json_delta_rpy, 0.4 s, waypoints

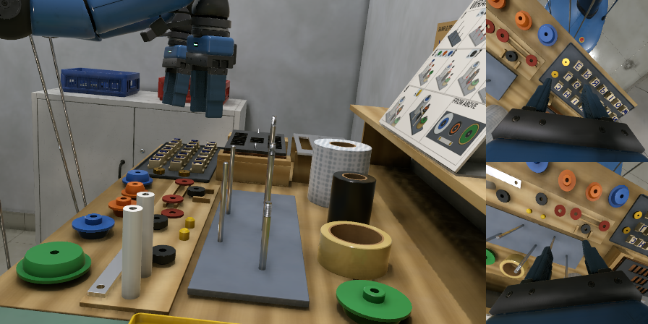R 413 -51 196, 0 0 -100, -54 84 0, 58. L 302 202 173, -8 -13 -99, -53 84 -7, 58. Base. Camera 525 -860 303, -5 97 -24, 99 7 8

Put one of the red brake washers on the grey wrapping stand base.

{"right": {"position": {"x": -31.2, "y": -33.8, "z": -68.7}, "rotation": {"roll": 0.0, "pitch": 0.0, "yaw": 27.3}}, "left": {"position": {"x": 37.9, "y": -79.9, "z": -44.7}, "rotation": {"roll": -4.0, "pitch": 6.2, "yaw": 27.3}}, "base": {"forward": -0.1, "left": -0.2, "turn_left": 0.0}}
